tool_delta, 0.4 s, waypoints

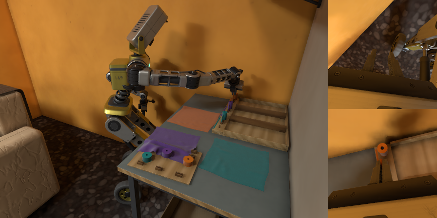R 467 496 1259, 28 81 52, 88 0 -48, 3. L -185 811 1546, -9 99 14, 14 15 -98, 30. Base. Camera 1321, 0 44 90, 100 1 0

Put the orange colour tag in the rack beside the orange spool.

R497504504500500500501 B500500500
